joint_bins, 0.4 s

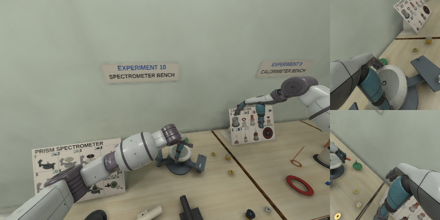R joints 52 72 -22 99 81 -76 -3, 655 -521 1202, -1 0 -100, 94 34 -1, 119, tips 21 -14 152, 30 130 154, 6 130 155. L joints 64 21 -67 106 32 -79 49, 640 -132 979, -1 -4 -100, -91 42 -1, 119, tips 22 27 145, 30 -135 151, 6 -135 152. Torso joints 551. Base. Head -3 29. Camera 142 -5 1558, 87 -5 -48, -6 -100 0

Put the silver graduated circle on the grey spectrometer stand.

128 128 128 128 128 128 128 255 128 128 128 128 128 128 128 128 128 126 128 127 126 126 131 128 255 128 128 128 128 128 128 128 128 128 128 128 128 128 128 128
